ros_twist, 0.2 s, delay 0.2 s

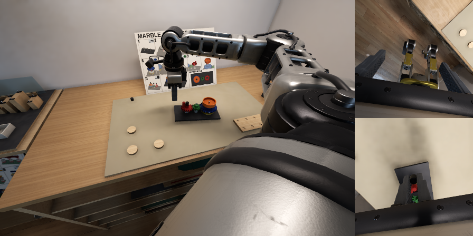R 415 -366 904, 0 -1 -100, 75 -66 0, 14. L 317 129 1114, 0 0 -100, 0 -100 0, 110. Base. Head -46 46. Camera 97 -58 1229, 49 -50 -72, -72 -70 0

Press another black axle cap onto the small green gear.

right_twist: {linear: {x: -0.124, y: -0.120, z: -0.005}, angular: {x: 0.00, y: 0.00, z: 0.00}}
right_gripper: {position: 0.000}
left_twist: {linear: {x: 0.000, y: 0.000, z: 0.000}, angular: {x: 0.00, y: 0.00, z: 0.00}}
left_gripper: {position: 0.110}
cmd_vel: {linear: {x: 0.000, y: 0.000}, angular: {z: 0.00}}
head: {pan: 0.00, tilt: 0.00}
